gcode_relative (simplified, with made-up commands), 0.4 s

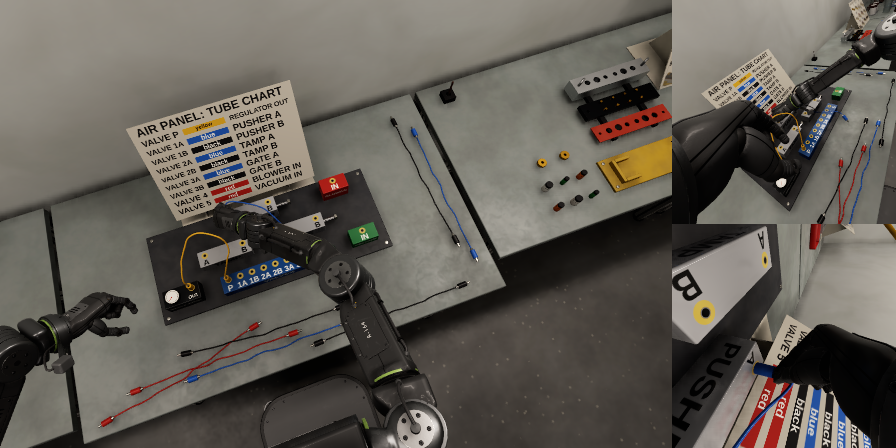R 719 13 97, 75 -13 -65, 18 98 1, 0, tips 10 37 105, 13 46 106, 5 38 54, -8 34 48, -18 34 44. L 432 219 379, -24 -35 -91, -82 57 0, 14, tips 12 -21 105, 13 -58 105, 5 -37 62, -8 -34 55, -18 -33 50. Base. Camera 186 -123 1220, 33 -11 -94, -34 -94 -1

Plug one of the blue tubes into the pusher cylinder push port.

T1 G91 G1 X1.0 Y3.4 Z9.3
T1 M100 (thumb) -1.7 -17.0 8.3
T1 M100 (index) -3.0 14.0 9.0
T1 M100 (middle) 0.0 0.3 1.8
T1 M100 (ring) 0.2 -0.2 3.2
T1 M100 (little) 0.7 -1.0 2.1
T2 G91 G1 X0.4 Y-0.2 Z-0.1
